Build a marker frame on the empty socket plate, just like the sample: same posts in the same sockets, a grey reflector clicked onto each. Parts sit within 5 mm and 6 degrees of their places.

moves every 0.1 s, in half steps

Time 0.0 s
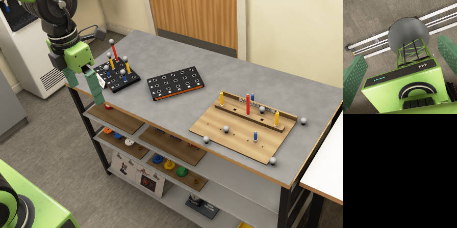C543 R423637426500600500571500429104e371484375

R500500500500500500460
R507502508500500500460
R521506518500502500460
R540516530500502500460
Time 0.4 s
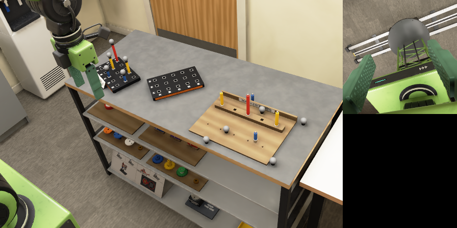C543 R426637429500600500570500429068e373484377

R554530538500504500461
R568544543500504500500
R575556543500504500500
R579562541501504498500
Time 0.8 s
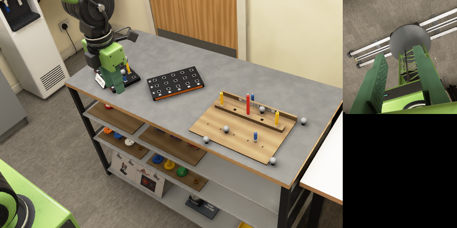C543 R441647437499600499568500427036e391488392

R577566540501506498500
R578568539500506500500
R578568539500504500500
R578568536501504498500
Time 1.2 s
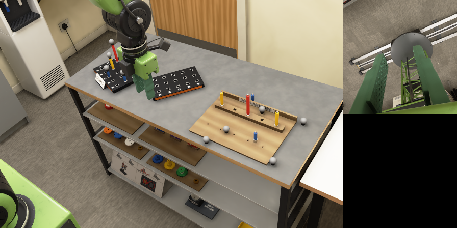C543 R458662445499600499566500425036e413496408

R575570533501506498500
R576570535501506498500
R578570536501504498500
R576570535501504498500
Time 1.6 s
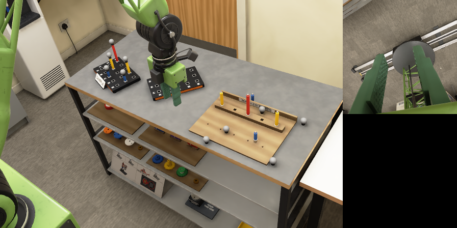C543 R474677452499600500563501422036e433508421

R576572535500506497500
R576572535
R575570533501504498500
R576570532501506498500
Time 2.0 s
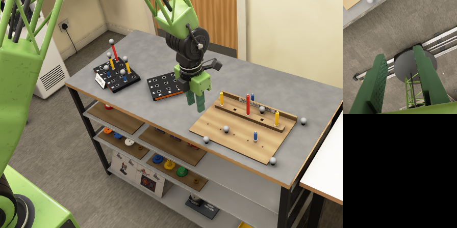C543 R490692459499600500560500420036e451522431

R576572535501506498500
R576572535501504498500
R575572533500504500500
R575572533500506500500
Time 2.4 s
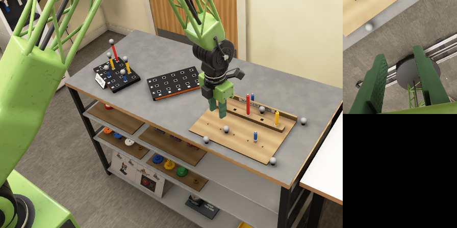C543 R506708466499600499557500418036e466537439

R575574533501506498500
R573574532501504498500
R573574532501504498500
R573574532501506498500
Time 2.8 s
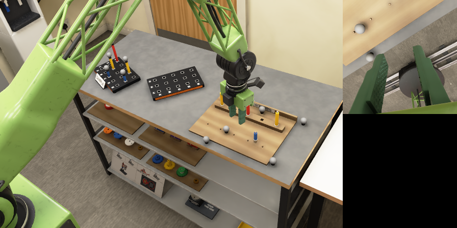C543 R522724473499600500554500416036e480554445

R573574532501506498500
R566570529501504498500
R555566523501504498500
R536554515
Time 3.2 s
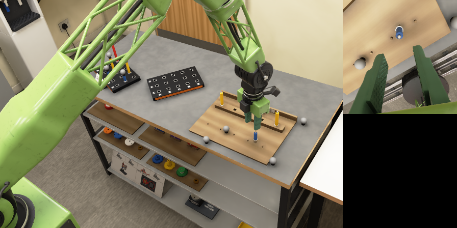C543 R535738479499600500550500414036e490571449

R520540507
R508522503
R502508501
hold
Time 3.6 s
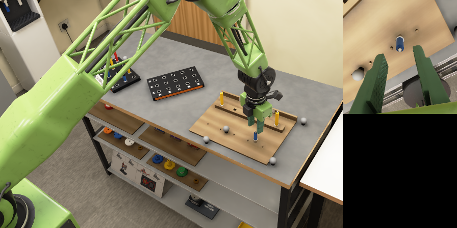C543 R537743479500600500550500414036e493577450

hold
R500502500
R500512500
R500526500
R500538500
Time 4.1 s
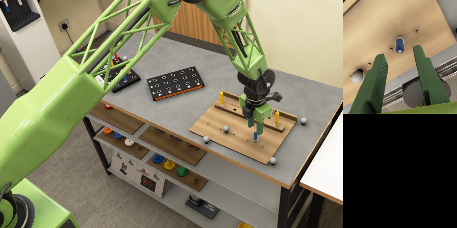C543 R537745479500600500551500414036e494579451

R500542500
R500536500
R500526500
hold
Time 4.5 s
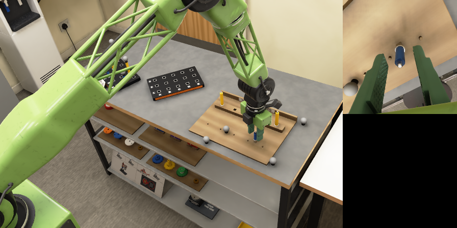C543 R537753479500600500551500414036e496585452

hold
R500500500
hold
R500502500500500500464
hold
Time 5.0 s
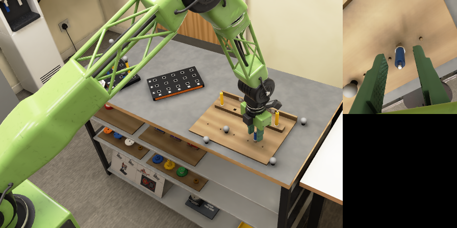C543 R537753479500600500551500414034e496585453

hold
hold
hold
hold
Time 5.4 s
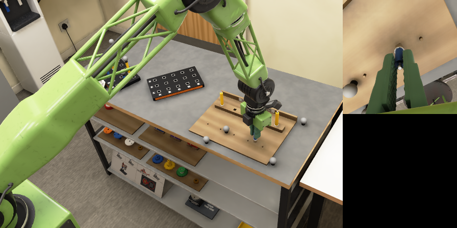C543 R537753479500600500551500414011e496585453

R500496500
R500480500
R496464505
R480456523500494500500
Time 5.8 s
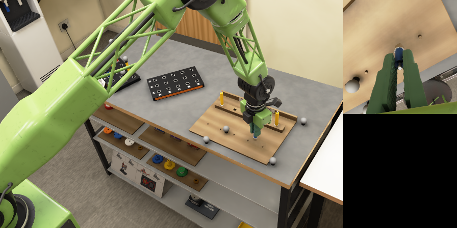C543 R537749480500600501550500414011e495582452

R463458547499486502500
R447472571497478500500
R437482585500476500500
R430492590500476500500
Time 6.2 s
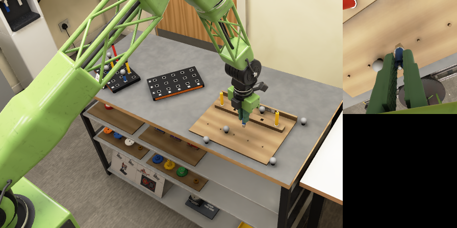C543 R526743493500600500562500422011e485577461

R430492590500476500500
R430496590500474500500
R430496590502474501500
R430498590502474501500
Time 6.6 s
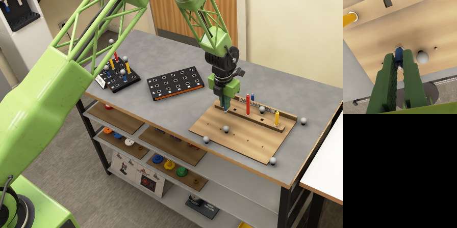C543 R512742513500600500576500434011e473577475

R430498590500476500500
R429498589500476500500
R431498589502474501500
R431498589502474501500
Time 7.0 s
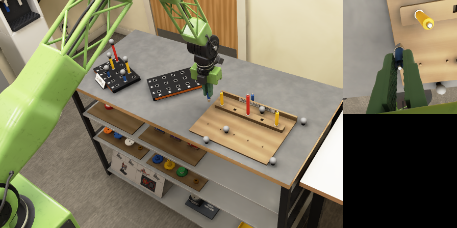C543 R497741532500600500586500450011e461578487

R430500590500476500500
R429500592500476500500
R430500590503474500500
R431504589502474501500
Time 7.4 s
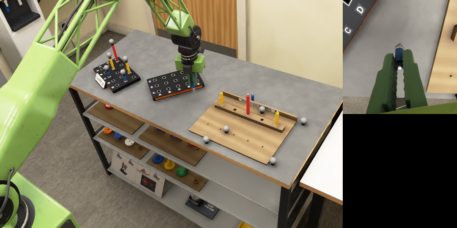C543 R482741551500600500594500467011e448581498

R433506587500476500500
R439512579500478500500
R448514566501482498500
R467522540502488501500
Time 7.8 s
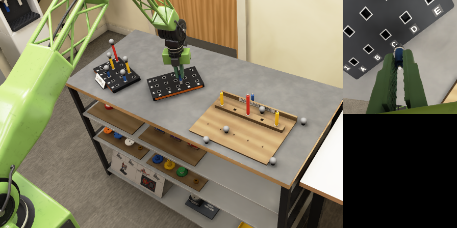C543 R470743568500600500598500482011e438587508

R486526519502492501500
R498516506
hold
R500500500
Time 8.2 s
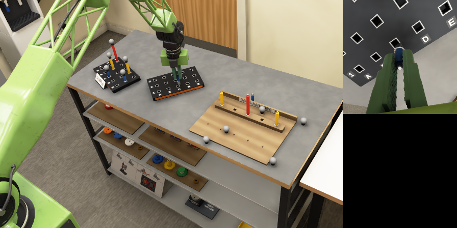C543 R468747571500600500599500486011e437590509

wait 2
R497502500
R493506502498500499500
R490508503500498497500
R490508503
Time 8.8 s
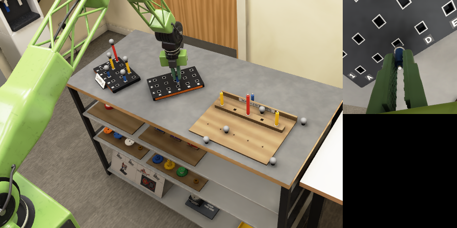C543 R467748571501600500599499486011e436591510

R496508499
R500510500
R500510500
R500512500
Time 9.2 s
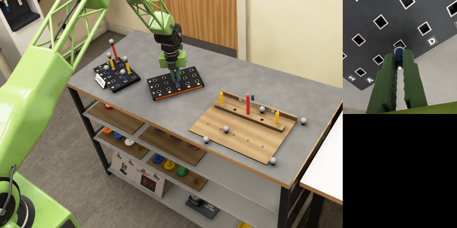C543 R466750571501600500599499487011e436592511

R500516500
R500520500
R500520500
R500512500
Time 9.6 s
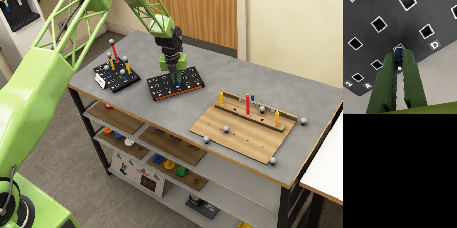C543 R466753571501600500599499487011e436595512

hold
hold
R500502500500500500525
hold
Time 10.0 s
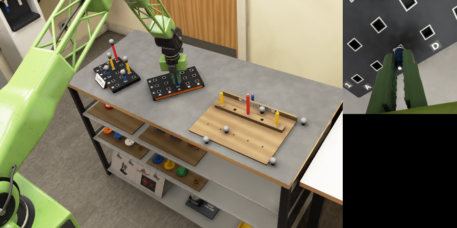C543 R466754571501600500599499487013e436596512

R500500500
hold
hold
hold
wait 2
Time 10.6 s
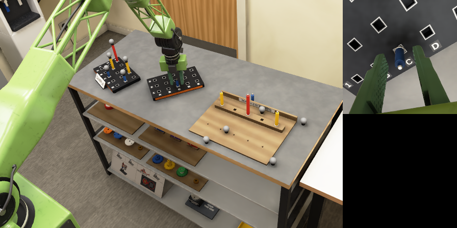C543 R466754571501600500599499487036e436596512

R500496500
R500482500
R504464498
R516446492500504500500
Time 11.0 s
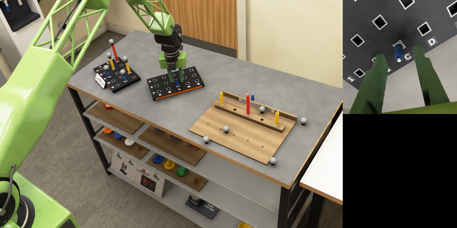C543 R467749571501600500599499486036e436593511

R538440483500510500500
R566452469500516500500
R588470459500518500500
R602484454499518502500
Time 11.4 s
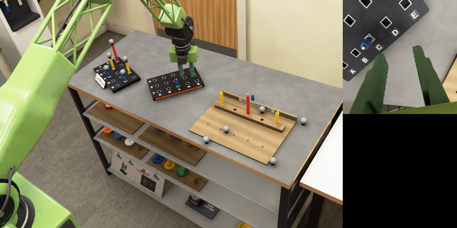C543 R482740564501600500597499475036e443585504

R602490454499518502500
R602494454500518500500
R602496454500518500500
R603498452500520500500
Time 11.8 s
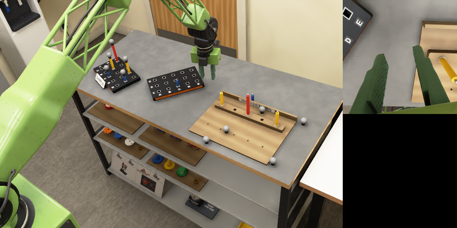C543 R503738554500600500593500462036e457586495

R603500452500520500500
R603500452500518500500
R602502454500518500500
R602504454500520500500
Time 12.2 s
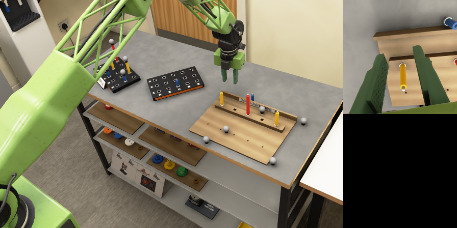C543 R525739543500600500586500450036e471590486

R599506454500518500500
R590512457500516500500
R574518465501514498500
R544524481500510497500
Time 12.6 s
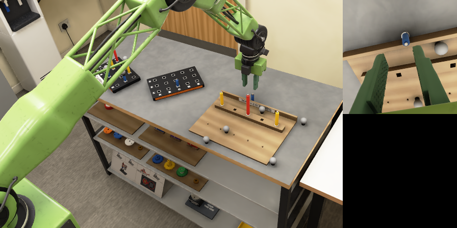C543 R543741535500600500580501440036e482596479

R520526493
R506518499500502500500
hold
R500498500500500500500
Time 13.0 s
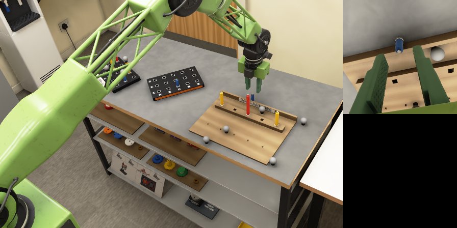C543 R544744534500600500579500439036e484600478

hold
R499502502
R500514500
R500528503
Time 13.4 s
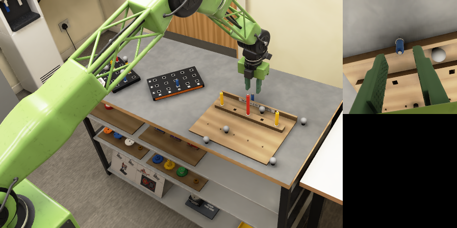C543 R544746534500600500579500439036e484601479

R500542503
R499546502
R500538500
R500526500
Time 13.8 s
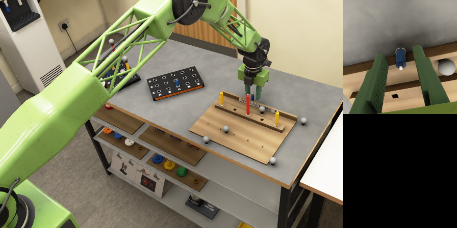C543 R544755535500600500579500439036e485608480

hold
R500502500
hold
hold
R500500500500500500464
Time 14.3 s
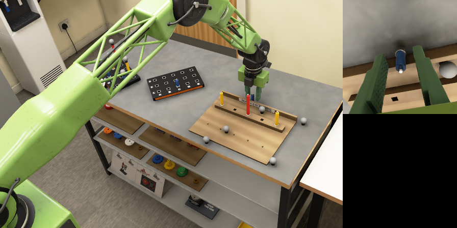C543 R544755535500600500579500439036e486609480

hold
hold
hold
hold
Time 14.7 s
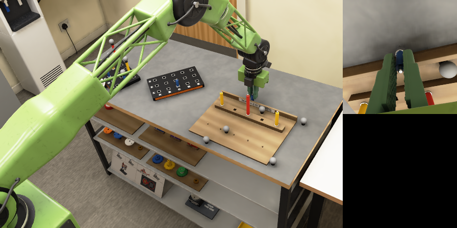C543 R544755535500600500579500439011e486609480

hold
R500498500
R500484500
R498468503
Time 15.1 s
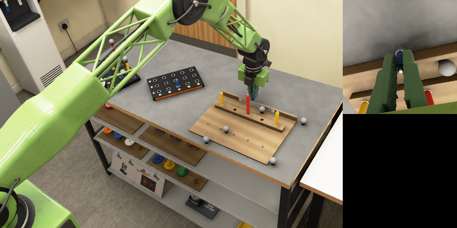C543 R544753535500600500579500439011e485608480

R485456514
R467456528500498500500
R447466548
R432478561500498500500
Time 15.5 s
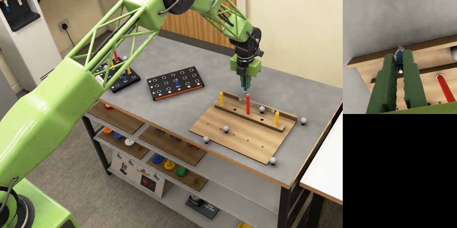C543 R536745542500600500580500440011e480601483

R423490570499498502500
R423492570500496500500
R423492570
R422494571500498500500
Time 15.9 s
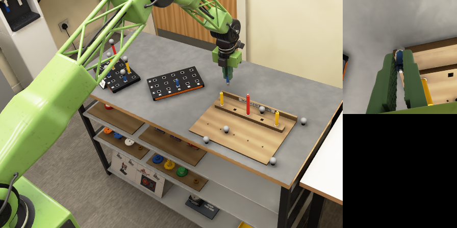C543 R519743557500600500581500441011e469599492

R422496571499498502500
R423496570500496500500
R423496570
R423498570502498501500
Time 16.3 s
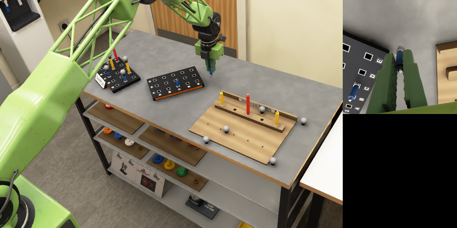C543 R503742573500600500582500443011e457600502

R424502568
R425506567500498500500
R434512558500496500500
R448518546
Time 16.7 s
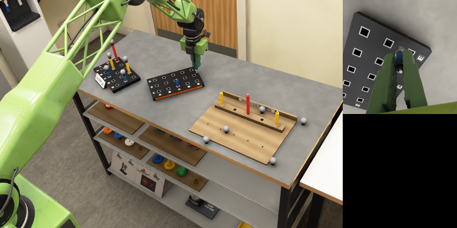C543 R488744586500600500583500445011e446604510

R471522528
R488522513
R498516503
hold
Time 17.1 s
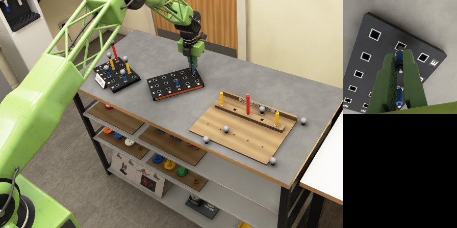C543 R486748589500600500583500445011e444608513

hold
hold
R500506500
R500512500500502500500
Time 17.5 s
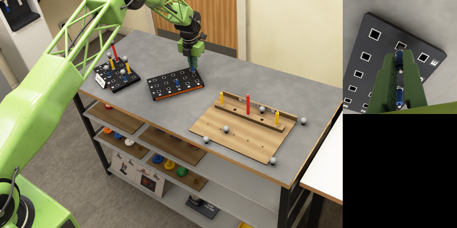C543 R486749589500600500583500444011e444609513

R500516500
R500516500500502500500
R500516500
R500520500
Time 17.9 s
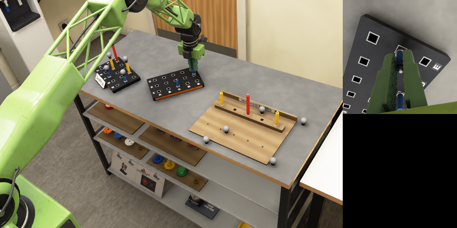C543 R486752589500600500582500443011e445611513

R498518499
R498512499
R500506500
R500504500500500500500
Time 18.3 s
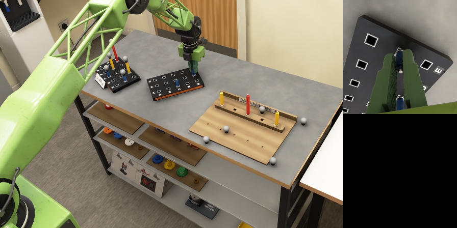C543 R486754589500600500582500443011e445613514

hold
hold
R500504500500500500525
hold
R500502500
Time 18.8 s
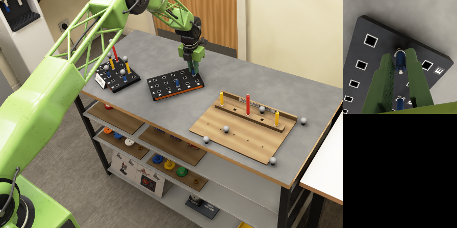C543 R486755589500600500582500443024e445613514

hold
hold
hold
hold
R500498500
